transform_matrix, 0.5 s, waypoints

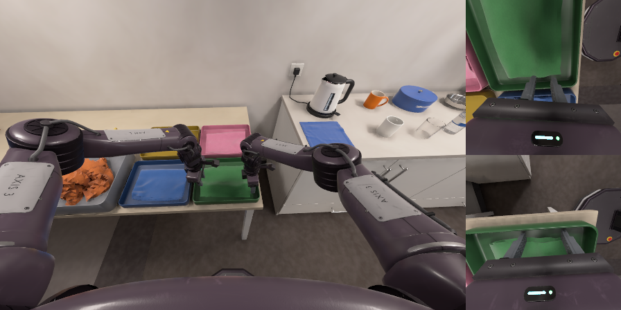R 552 -93 22, 2 -9 -100, -100 -6 -1, 72. L 531 144 92, 7 -6 -100, -99 15 -8, 29. Base. Head 0 50. Camera 135 1 749, 64 0 -77, 0 -100 0
right matrix: 0.060 -0.998 0.016 0.552 -0.994 -0.061 -0.089 -0.093 0.090 -0.010 -0.996 0.022; gripper: 0.072
left matrix: -0.155 -0.986 0.068 0.531 -0.987 0.151 -0.055 0.144 0.044 -0.076 -0.996 0.092; gripper: 0.029
base: 0.000 0.000 0.000
head: 0.001 0.874

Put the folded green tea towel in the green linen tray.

right matrix: 0.060 -0.998 0.016 0.551 -0.994 -0.061 -0.089 -0.092 0.089 -0.011 -0.996 0.016
